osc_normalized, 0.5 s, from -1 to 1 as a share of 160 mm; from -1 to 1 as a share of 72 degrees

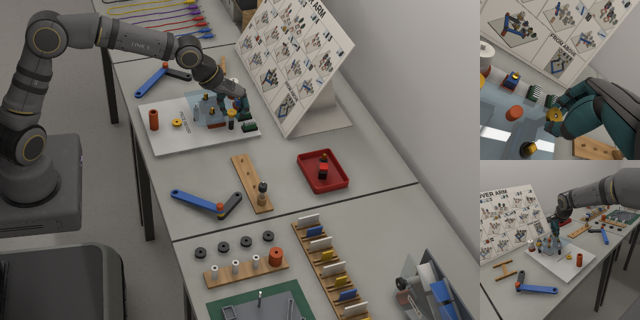R 575 64 63, 0 1 -100, 98 -20 0, 18, tips 12 22 104, 17 53 106, 4 53 105. Camera 353 -1159 1134, 14 69 -71, 99 -16 4

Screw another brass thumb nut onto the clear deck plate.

[-0.003, -0.002, 0.006, 0.000, -0.003, -0.356, 0.91, 0.000, 0.000, 0.000, 0.000, 0.000, 0.000, 0.000, 0.000, 0.000]
